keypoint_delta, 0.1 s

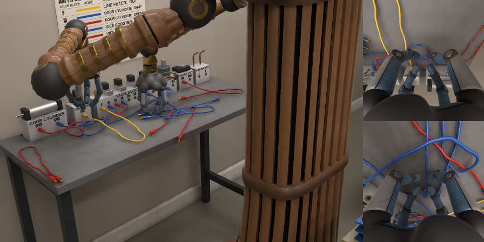R -157 748 1856, 0 100 0, -52 0 -85, 33, tips 0 -26 179, 27 0 179, 0 26 179, -26 0 179. L -402 618 1639, -3 100 3, -4 3 -100, 33, tips 0 26 179, 26 0 179, 0 -27 179, -27 0 179. Base. Camera 766, -2 40 92, 100 4 0

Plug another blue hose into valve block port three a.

R500501500502500503498500495t500499500i500500500m500500500r499499500 L500500500500500496500500505t500500500i500500500m500500500r500500500
